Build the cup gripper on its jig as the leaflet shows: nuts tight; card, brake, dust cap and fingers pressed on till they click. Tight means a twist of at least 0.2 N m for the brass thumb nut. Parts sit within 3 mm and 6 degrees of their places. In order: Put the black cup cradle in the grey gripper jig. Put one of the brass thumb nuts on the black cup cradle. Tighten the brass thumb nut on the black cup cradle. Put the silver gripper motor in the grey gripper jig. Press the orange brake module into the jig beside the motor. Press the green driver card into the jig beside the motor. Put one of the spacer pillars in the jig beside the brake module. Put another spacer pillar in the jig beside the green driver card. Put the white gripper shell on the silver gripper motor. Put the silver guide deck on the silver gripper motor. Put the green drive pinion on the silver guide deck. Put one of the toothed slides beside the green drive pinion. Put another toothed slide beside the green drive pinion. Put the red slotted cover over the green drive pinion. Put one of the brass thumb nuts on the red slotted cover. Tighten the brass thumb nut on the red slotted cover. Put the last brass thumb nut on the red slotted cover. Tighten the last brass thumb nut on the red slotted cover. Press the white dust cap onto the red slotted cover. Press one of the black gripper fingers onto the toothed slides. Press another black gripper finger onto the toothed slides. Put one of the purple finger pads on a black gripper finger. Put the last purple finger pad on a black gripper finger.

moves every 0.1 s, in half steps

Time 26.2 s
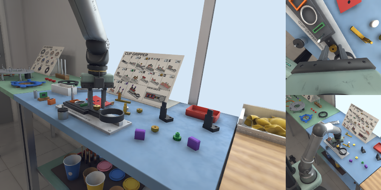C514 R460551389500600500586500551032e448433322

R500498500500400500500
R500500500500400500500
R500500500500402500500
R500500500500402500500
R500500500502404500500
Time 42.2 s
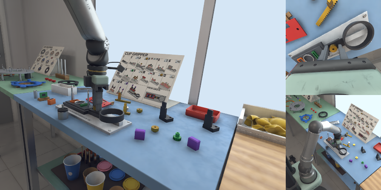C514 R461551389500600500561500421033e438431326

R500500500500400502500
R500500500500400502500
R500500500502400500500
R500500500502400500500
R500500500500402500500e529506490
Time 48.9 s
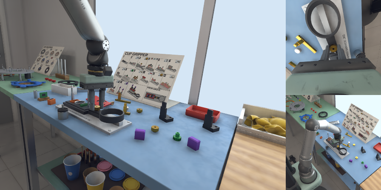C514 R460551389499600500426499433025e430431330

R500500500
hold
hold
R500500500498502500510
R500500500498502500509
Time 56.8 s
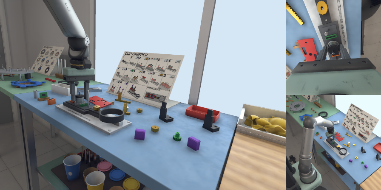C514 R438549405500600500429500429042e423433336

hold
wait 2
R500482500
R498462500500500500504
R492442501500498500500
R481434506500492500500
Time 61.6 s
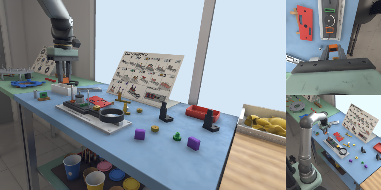C514 R421530412499600500452500412027e419430331

R559502487498520498500
R541524491498514500500
R522534496500508500500
R510538499
R502540500
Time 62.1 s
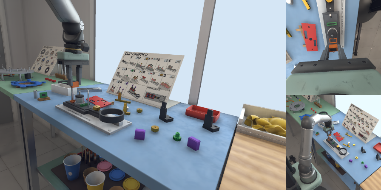C514 R431536410500600500442500419027e421431333

R500542500
R498540500
R498538500
R500534500
R500522500
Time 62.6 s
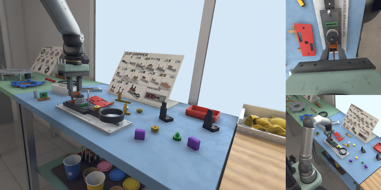C514 R431547410500600500442500418027e422434338

R500510500
R500504500
hold
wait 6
R500502500
R500504500
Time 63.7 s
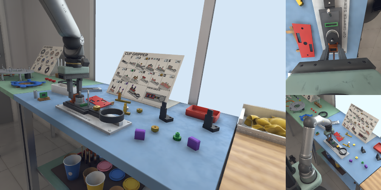C514 R431548410500600500442500418027e422435339

R500506500
R500508500
R500510500
hold
R500502500
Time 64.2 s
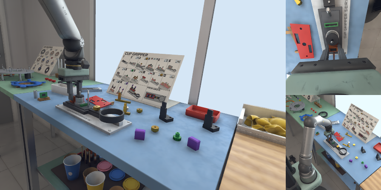C514 R431550410500600500442500418027e422435340

hold
hold
R500506500
R500510500
R500512500
R500516500
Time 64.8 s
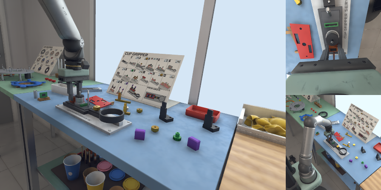C514 R431551410500600500442500418027e422435340

R500518500
R500520500
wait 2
R500512500
R500506500
R500500500
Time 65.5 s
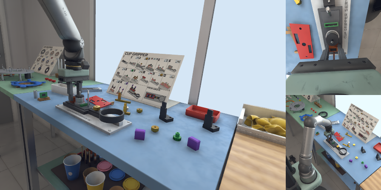C514 R431551410500600500442500418027e422436340

R500496500
R500494500
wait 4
R500498498
R500500498500500500510
R500500498500500500509
hold
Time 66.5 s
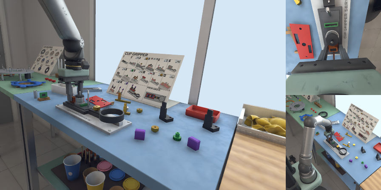C514 R431551410500600500442500418036e422435340

hold
hold
hold
R500482500
R500460500
R500440500
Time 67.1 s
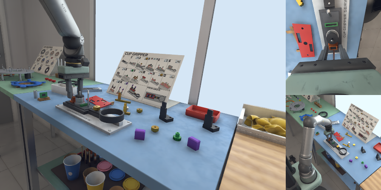C514 R431546410500600500442500418036e421434337

R496432502500500500514
R475436510
R450450520
R431480528
R419510533
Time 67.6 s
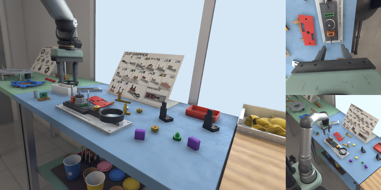C514 R421532414500600500442500419050e418432334

R415528535e481522541
R415534535
R417536533
R417538533
R425534530500498500500
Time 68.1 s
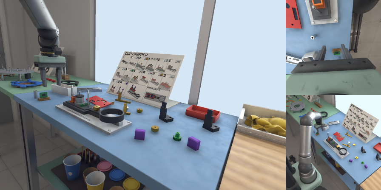C514 R400540422500600500442500419050e410439345

R434530527
R448524522
R463516515
R479508508
R492504503
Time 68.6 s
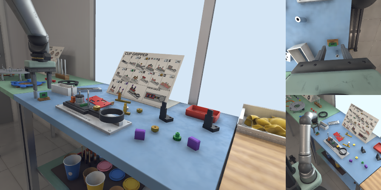C514 R385547428500600500443500418050e404445352

hold
hold
hold
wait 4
R502516502500502500500
R504530502
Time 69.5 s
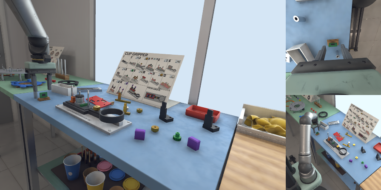C514 R385550429500600500442500418050e404445353

R502536502
R500532500
R500522500
R500508500
hold
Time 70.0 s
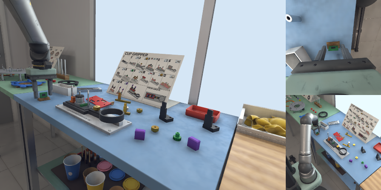C514 R385555429500600500442500418050e403448355

R500502500500500500460
R500500500500500500460
R500500500500500500465
hold
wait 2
R502480498
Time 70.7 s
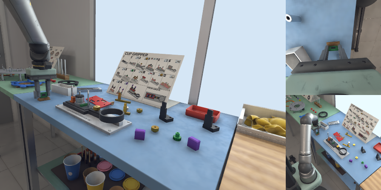C514 R385555429500600500442500418031e403448355

R508460495
R529448486
R550446476
R567446467
R577448462
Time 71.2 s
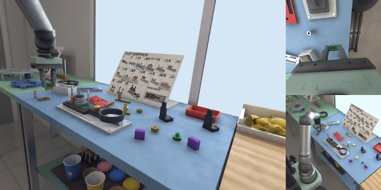C514 R395542424500600500442500418031e409439346

R584450461
R584448459
R582450459
R584454459
R588474457
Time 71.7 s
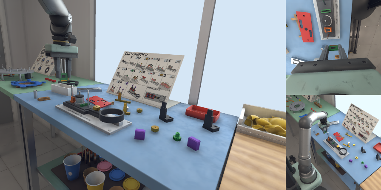C514 R421527411500600500442500418031e417430331

R592496457
R590516457
R584528459
R567538467
R546544478
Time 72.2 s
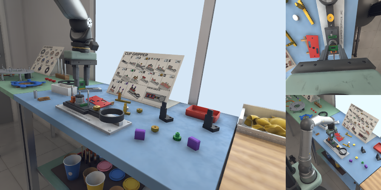C514 R443534401500600500442500418031e423428326

R527544486
R513542493
R504540498
R500538500
R500524500
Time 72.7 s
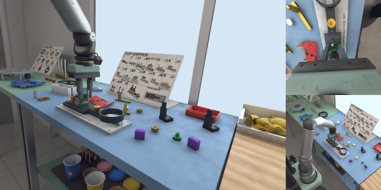C514 R445545399500600500442500418031e425431331

R500510500
hold
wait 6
R500502502
R498502502
R498504502500502500500
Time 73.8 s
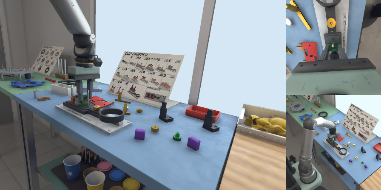C514 R445546400500600500442500418031e425431332

R498508500
R500510500
R500510500
R500508500
R500506500
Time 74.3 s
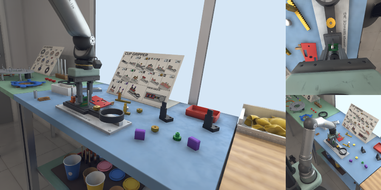C514 R445548400500600500441500419031e425432333

hold
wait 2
R500508500
R500512500
R500514500
R500516500
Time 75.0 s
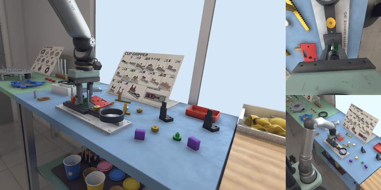C514 R445549400500600500441500419031e426432333

R498514500e510504505
R500514500
R500516500
R500514500
R500508500
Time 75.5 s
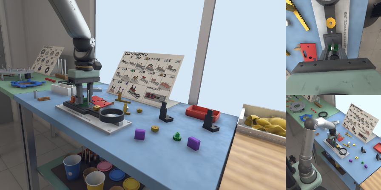C514 R445549400500600500441500419031e427432333

R498502500
R498498500
R500494500
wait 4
R498494500
hold
hold
hold
R500498500
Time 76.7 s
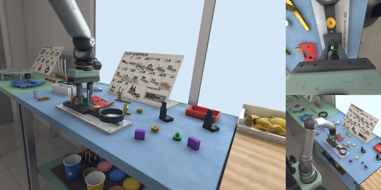C514 R445549400500600500441500419031e426432333

R500500498500500500510
hold
hold
hold
R500482500
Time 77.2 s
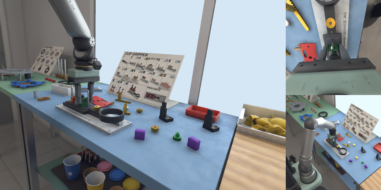C514 R445549399500600500441500419041e426432333

R500462500
R498442500
R494432500500496500500
R474438504500480500500
R447456508500460500500
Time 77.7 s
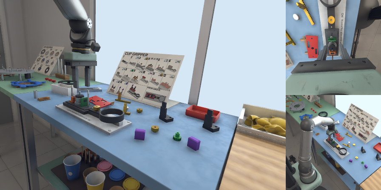C514 R442534400500600500447501415041e424428325

R429476510500446500500
R421494509500440500500
R421514511498440502500
R425530512498444502500
R441540507500456500500
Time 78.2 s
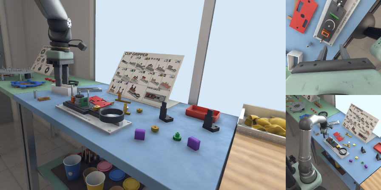C514 R420535403500600500503500400041e420428326

R461542505502470500500
R478534502500482502500
R488520501500492500500
R494508500500496500500
hold
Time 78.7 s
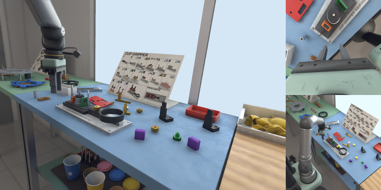C514 R415542403500600500516500401041e419430330

hold
R502500500
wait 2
B500503500
B500513500
B500527500
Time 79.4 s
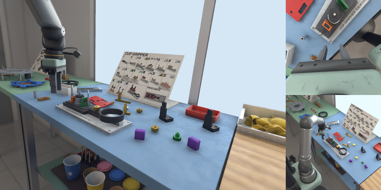C514 R414541405500600500516500401041e418430332

B499541500
B499550501
B500556501
B499559501
B499557500
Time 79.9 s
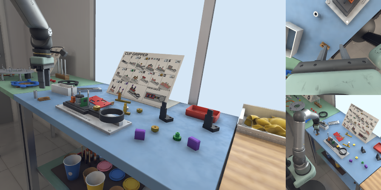C514 R394542419500600500516500401041e395430348

R498500500 B500551500
B499543500
B499532501
B500518501
R504500500
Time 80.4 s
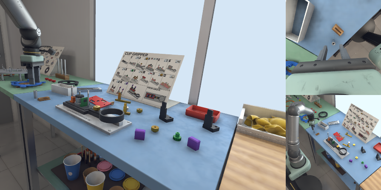C514 R373542433500600500516500401041e377430360

hold
hold
hold
hold
hold
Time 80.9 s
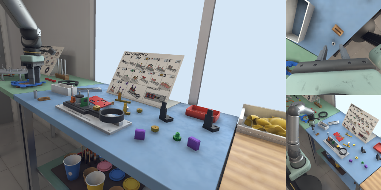C514 R373542433500600500516500401041e378430360

R498510500500506500492
R496522500500512500500
R496524500500512500500
R498520500500510500500
R498514498500508500500
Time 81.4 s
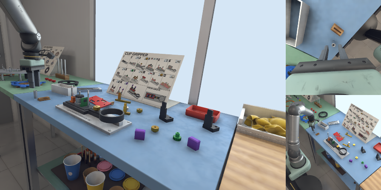C514 R373547433500600500507500400033e377431363

hold
hold
hold
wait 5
R500516502
R500532502
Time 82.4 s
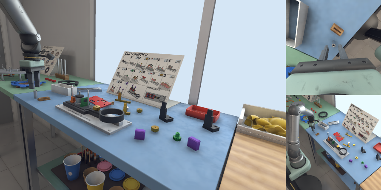C514 R372548433500600500506500400033e377432364

R500536500
R500532498
R500520500
R500508500
R500502500
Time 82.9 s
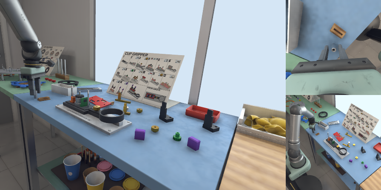C514 R372555433500600500506500400033e377434368

R500502500500500500467
hold
hold
hold
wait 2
R502482500
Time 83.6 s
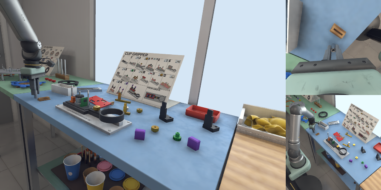C514 R372555433500600500506500400013e377434368

R508464497500502500500
R527454488500510500500
R552450482500520500500
R568452476500526500500
R579458470500528500500
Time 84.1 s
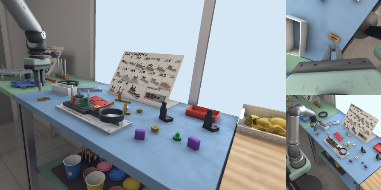C514 R383543430500600500493500400013e379429358

R583462469500530500500
R583462469500530500500
R581462471498530500500
R583460471498530500500
R583462471500530498500
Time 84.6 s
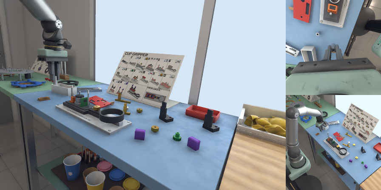C514 R406532421499600500464500407013e382426348

R581464471500530498500
R575474472500526500500
R566486477500522500500
R546504484498516500500
R525518490498510500500
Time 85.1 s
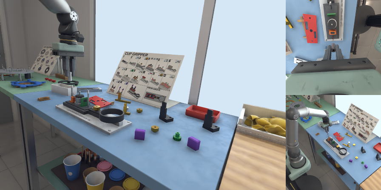C514 R425527414499600500444500417013e385425345

R510516495
R502508498
hold
R500502502
hold
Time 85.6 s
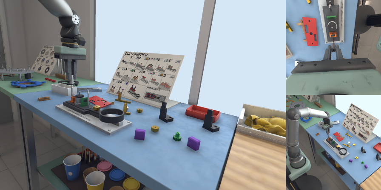C514 R426529413500600500442500418013e386426346

R500500500
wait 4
R500502498
R500504498
R500506500
R500508500
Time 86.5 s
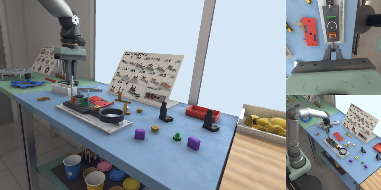C514 R426530413500600500442500418013e386426346

R500508500
R500506500
R500508500
R500506500
hold
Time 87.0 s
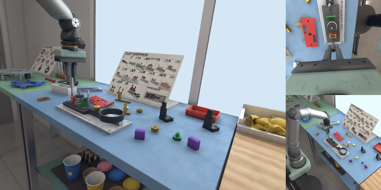C514 R426532413500600500442500418013e387426347

hold
R500520500
R500540500
R500548500
R500548500
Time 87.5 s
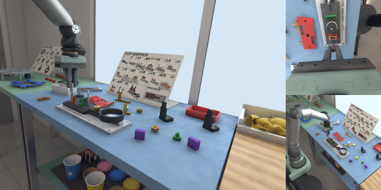C514 R426538413500600500442500418013e388428351

R500538500
R500524500
R500516498
R500514500
R500512500
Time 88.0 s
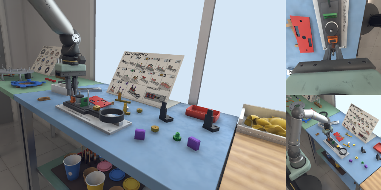C514 R426547413500600500442500418013e390429355

R500510500
R500506500
hold
hold
R500500500500500500510
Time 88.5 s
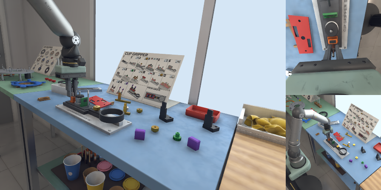C514 R426548413500600500442500418013e391430356

R500500500500500500509
hold
hold
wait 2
R500478500
R500454500500500500510
